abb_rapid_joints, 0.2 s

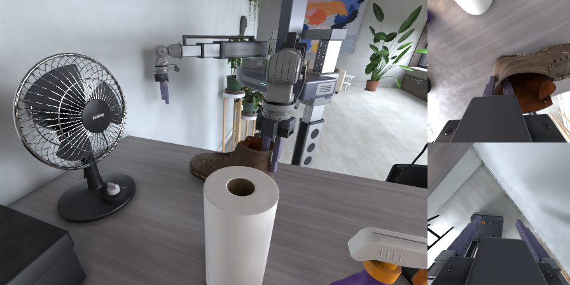R joints -4 88 88 0 -90 4, 626 -132 1042, 0 0 -100, 0 -100 0, 80. L joints 43 117 139 0 -90 -18, 531 618 1041, 0 0 -100, 42 -91 0, 15. Torso joints 791. Camera 852 955 1336, -38 -80 -46, -90 43 0
T_ROB_R: MoveAbsJ [-3.7,88.2,88.2,-0.1,-90.0,3.7], vmax, fine, tool0;
T_ROB_R: g_MoveTo 80.0;
T_ROB_L: MoveAbsJ [42.9,116.8,138.8,-0.3,-89.9,-18.1], vmax, fine, tool0;
T_ROB_L: g_MoveTo 15.5;
Set_torso [791.0];

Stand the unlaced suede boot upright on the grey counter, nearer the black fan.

T_ROB_R: MoveAbsJ [-3.7,88.0,88.0,0.0,-90.0,3.7], vmax, fine, tool0;
T_ROB_L: MoveAbsJ [41.7,120.7,142.6,-0.1,-89.7,-17.8], vmax, fine, tool0;
T_ROB_L: g_MoveTo 0.0;
